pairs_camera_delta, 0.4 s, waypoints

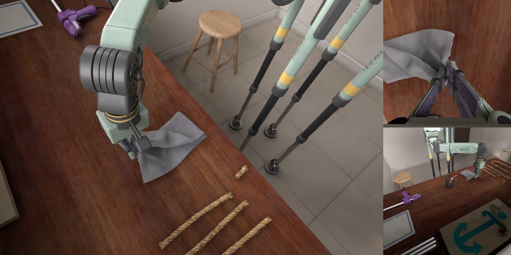R -143 47 544, -9 54 84, -81 45 -38, 5. Camera 1312, 10 -53 -84

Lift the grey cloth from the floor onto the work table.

position x=-8 y=+18 z=+21 rotation rx=-0.2 ry=-0.3 rz=+0.1 grip=-1
